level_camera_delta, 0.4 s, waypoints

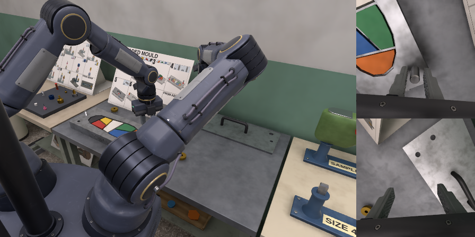R 113 474 833, 0 100 0, 88 1 48, 74. L -112 532 784, -1 100 0, 88 1 47, 27. Base. Camera 1391, 1 53 85, 100 -1 0

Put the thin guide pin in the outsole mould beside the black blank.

R595489509500461499470 L516473462500513500500 B500500500
